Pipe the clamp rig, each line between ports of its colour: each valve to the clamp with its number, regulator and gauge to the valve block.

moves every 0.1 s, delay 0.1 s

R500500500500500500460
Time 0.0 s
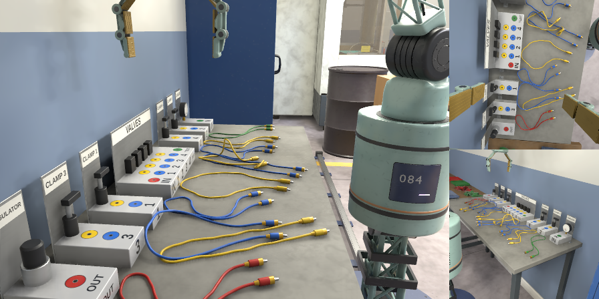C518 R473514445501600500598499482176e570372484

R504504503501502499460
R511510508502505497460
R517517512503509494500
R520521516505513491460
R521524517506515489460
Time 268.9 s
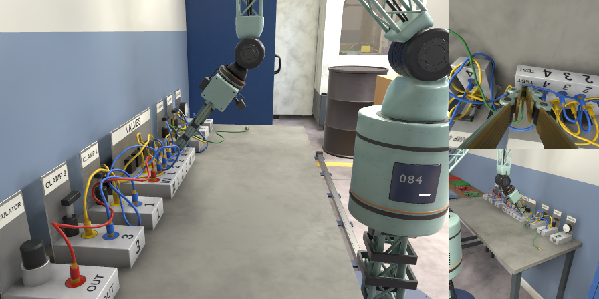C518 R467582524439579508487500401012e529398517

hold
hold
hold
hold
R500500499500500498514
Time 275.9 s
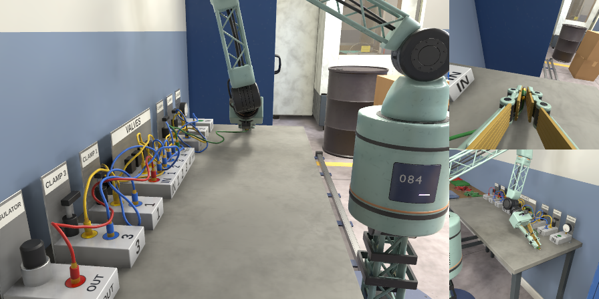C518 R525594614509550586600500490012e503434545

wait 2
R500491500499501502500
R499483500498503504500
R499478501495507508500
R497479502492510511500
R497479503491512513500
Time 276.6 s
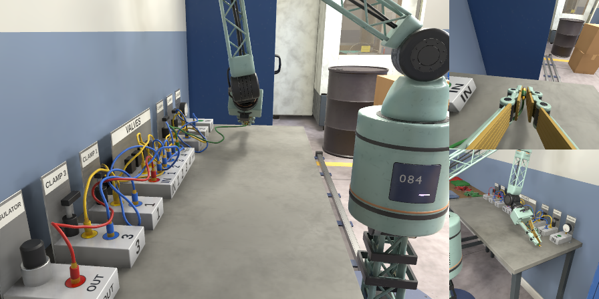C518 R525589614509553585599505486012e509425545

R497479502491511514500
R497479501491511514500
R498479501491511513500
R498480500491511513500
R498480500491511514500
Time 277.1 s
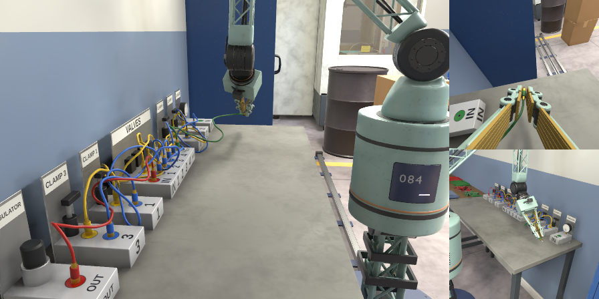C518 R523578615511567574590525464012e529403548

R497480499491510514500
R497481499490510514500
R496482500490510514500
R495483500490510514500
R493484500491509514500
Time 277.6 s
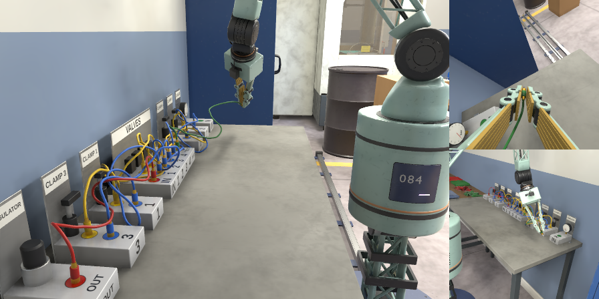C518 R521567615505581559571539441012e549387550

R490486499490509514500
R488489500490509514500
R487493501489510513500
R485498502489509513500
R486501503489509513500
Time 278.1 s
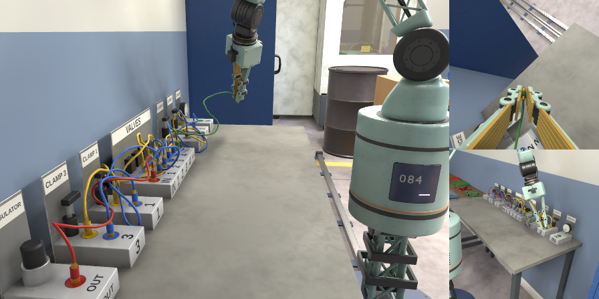C518 R515561614494589544549542423012e564378552

R486503503488509514500
R487504503488510513500
R487506503488509513500
R487508504488509513500
R487508504488509513500
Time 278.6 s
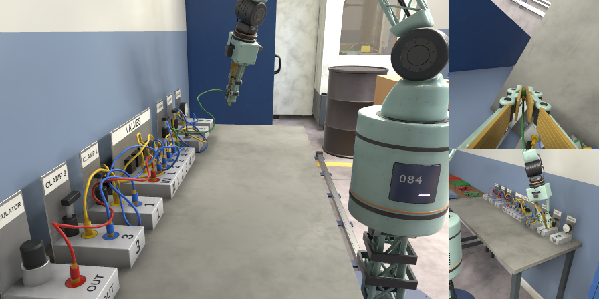C518 R508563616480594529526533409012e569378560

R486508504488510512500
R486507505488510512500
R487509505487509512500
R487509506487509513500
R486511508488509513500
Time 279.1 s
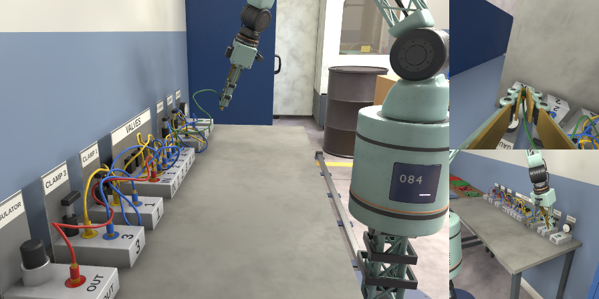C518 R501567618464592514503516401012e570382571

R488514505487510512500
R483513507488509512500
R476514506492506509500
R469514504496503505500
R469512503
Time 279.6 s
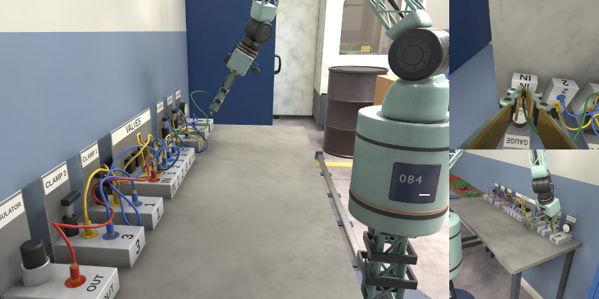C518 R491573621450586503487496401012e567391585

R474507503
R483503502
R490502501
R495501500
hold
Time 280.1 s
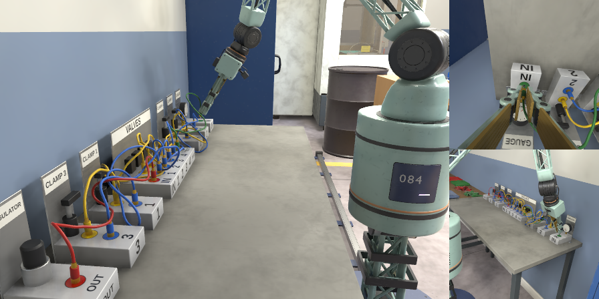C518 R480576622449586503487496401012e560396586

hold
R501500500
hold
hold
R500501500
R499504500
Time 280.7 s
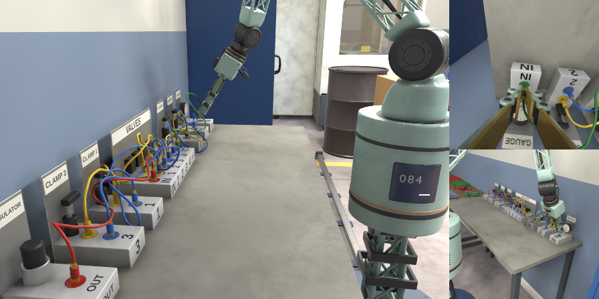C518 R480576622449586504487496401012e560396586

R498506500
R498507501
R500507501
R500507501
R500507500
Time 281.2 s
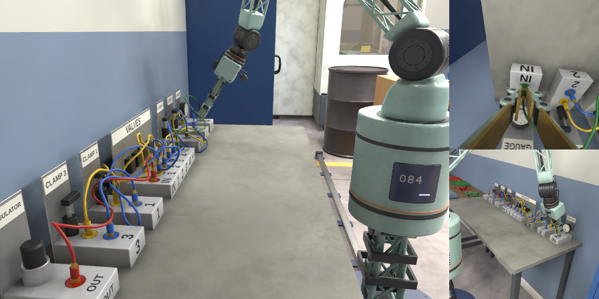C518 R480579623449586503487496401012e558398587

R500508500500500500500
R501510500
R500511500
R500508500
R500508500
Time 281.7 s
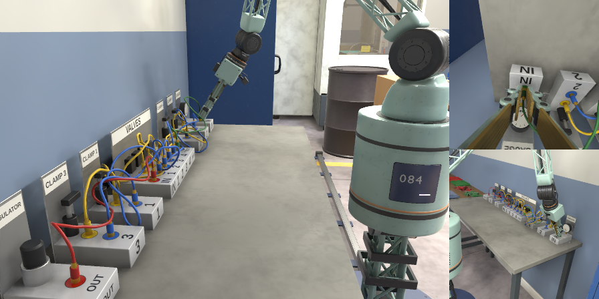C518 R480581623447585503487496401012e557400589

hold
hold
R500505500500500498515
R501504500500500498512
R501503499
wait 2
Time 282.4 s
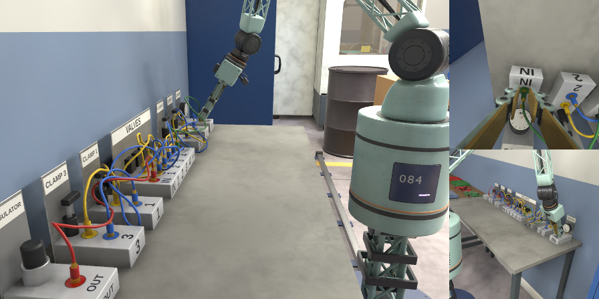C518 R480582623448585503487496401026e557400589

hold
hold
hold
hold
R506489499
R514476498
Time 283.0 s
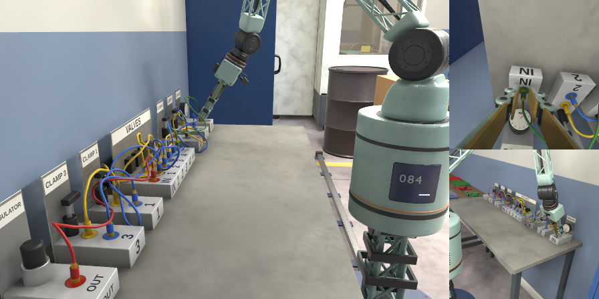C518 R480582622449586503487496401024e557400589

R525464498
R532461498
R538461497
R541462495499500499540
R542464495499500499540
